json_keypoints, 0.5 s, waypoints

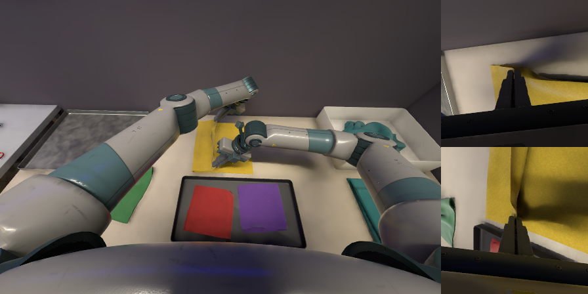R 460 32 40, 1 53 -85, -1 -85 -53, 2. L 737 40 40, 11 53 -84, 6 -85 -53, 3. Base. Camera 128 0 663, 56 2 -83, 3 -100 0
{"right": {"points": [459.1, -30.7, 142.2, 459.9, 41.9, 46.0, 459.7, 22.9, 34.2]}, "left": {"points": [723.3, -23.5, 140.6, 737.8, 30.4, 33.8, 736.4, 49.6, 45.7]}, "base": [0.0, 0.0, 0.000]}

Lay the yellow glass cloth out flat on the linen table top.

{"right": {"points": [458.8, -43.8, 125.9, 459.3, 32.4, 32.5, 459.1, 14.5, 20.4]}, "left": {"points": [719.4, -32.3, 124.0, 738.4, 26.1, 20.3, 736.4, 44.4, 32.6]}}
